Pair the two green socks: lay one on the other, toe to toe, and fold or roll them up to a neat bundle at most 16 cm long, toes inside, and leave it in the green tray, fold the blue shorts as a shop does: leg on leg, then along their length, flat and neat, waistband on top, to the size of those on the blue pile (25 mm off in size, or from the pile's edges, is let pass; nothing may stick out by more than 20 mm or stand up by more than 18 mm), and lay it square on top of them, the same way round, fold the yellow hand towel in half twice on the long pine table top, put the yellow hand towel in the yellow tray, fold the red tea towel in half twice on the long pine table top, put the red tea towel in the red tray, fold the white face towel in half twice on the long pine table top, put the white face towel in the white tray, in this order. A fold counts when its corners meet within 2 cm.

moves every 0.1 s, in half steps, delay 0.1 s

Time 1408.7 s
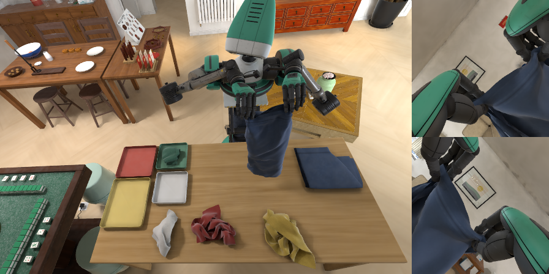C552 R529642388499572431530434431000t518540623i525557627m504549625r488547621l473549610e443655448 L565635387499572431535565567000t515461624i522446627m503450626r487453621l473451609e631679435

R498502501 L501488502
L501492502
hold
hold
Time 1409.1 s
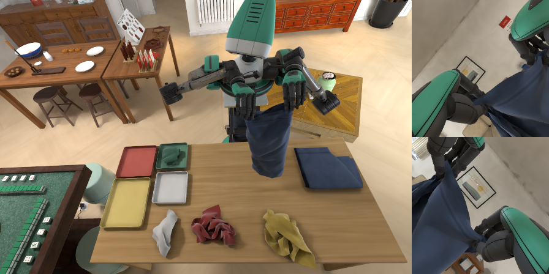C552 R529642388499572431530434431000t518540623i525557627m504549625r488547621l473549610e443656448 L565633387499572431535565567000t515461624i522446627m503450626r487453621l473451609e630677434

hold
hold
hold
hold
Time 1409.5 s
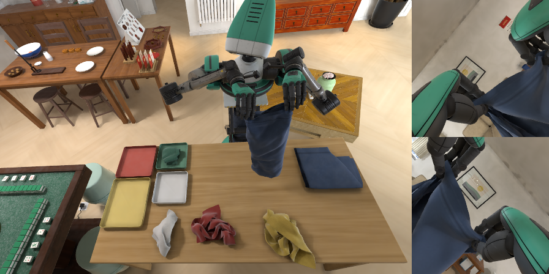C552 R529642388499572431530434431000t518540623i525557627m504549625r488547621l473549610e443656448 L565633387499572431535565567000t515461624i522447627m503450626r487453621l473451609e630677434

hold
hold
hold
hold
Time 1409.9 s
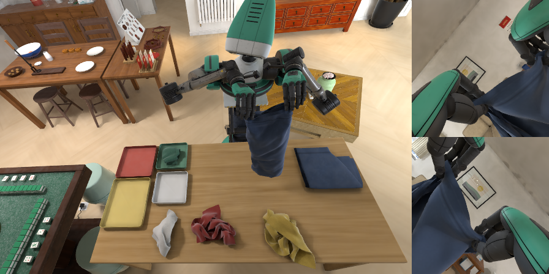C552 R529642388499572431530434431000t518540623i525557627m504549625r488547621l473549610e443656448 L565633387499572431535565567000t515461624i522447627m503450626r487453621l473451609e630677434

hold
hold
hold
hold
